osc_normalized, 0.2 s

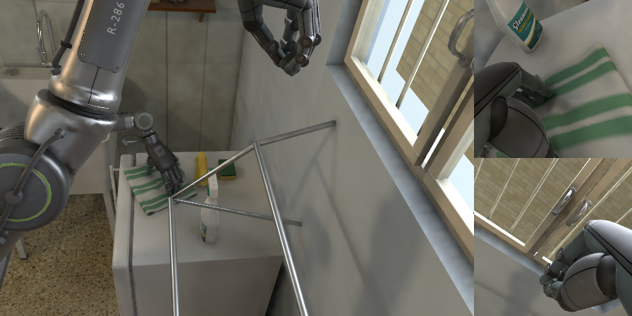R 669 3 920, 27 0 -96, 96 0 27, 0, tips 18 54 146, 27 61 150, 5 59 148, -15 61 145, -33 63 130. L 499 638 22, 1 -1 -100, -61 79 -1, 114, tips 18 13 147, 25 -124 148, 4 -125 149, -15 -125 145, -33 -123 122. Camera 502 -491 1190, 18 72 -67, 98 -15 11

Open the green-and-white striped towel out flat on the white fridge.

[-0.008, -0.003, 0.001, 0.000, 0.000, 0.000, 0.99, 0.000, 0.000, 0.000, 0.000, 0.000, 0.000, 0.000, 0.000, 0.000, 0.000, 0.000, 0.000, 0.000, 0.000, 0.000, -0.039, -0.054, -0.002, -0.004, -0.003, 0.183, -1.00, 0.000, 0.000, 0.000, 0.003, -0.006, -0.003, 0.002, -0.006, 0.000, 0.000, 0.000, 0.000, 0.000, 0.000, 0.000]
